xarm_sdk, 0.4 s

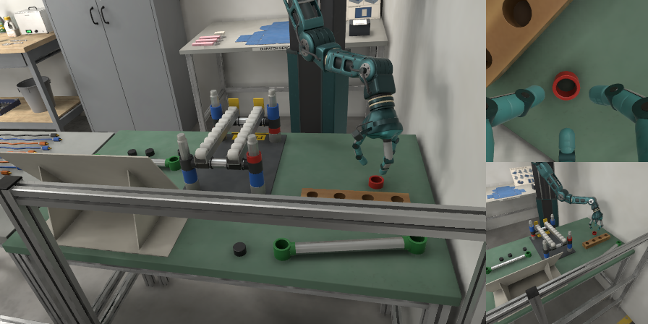R 298 488 78, -1 -1 -100, -66 -75 1, 53, tips 0 -35 153, 30 17 153, -30 18 153. Base. Camera 1109 865 664, -55 -63 -54, -70 71 -11
arm.set_servo_cartesian([297.5, 488.1, 77.8, 179.5, 0.0, -41.6])
arm.set_gripper_position(307)
arm.move_thumb(0.0, -35.1, 152.7)
arm.move_index(30.1, 17.4, 153.0)
arm.move_middle(-30.3, 17.5, 152.7)
base.move(0.0, 0.0, 0.0)

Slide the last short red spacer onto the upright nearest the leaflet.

arm.set_servo_cartesian([299.0, 489.4, 47.7, 180.2, -0.1, -41.6])
arm.set_gripper_position(306)
arm.move_thumb(0.0, -35.2, 152.6)
arm.move_index(30.3, 17.3, 152.9)
arm.move_middle(-30.5, 17.4, 152.7)
base.move(-0.1, 0.0, 0.0)
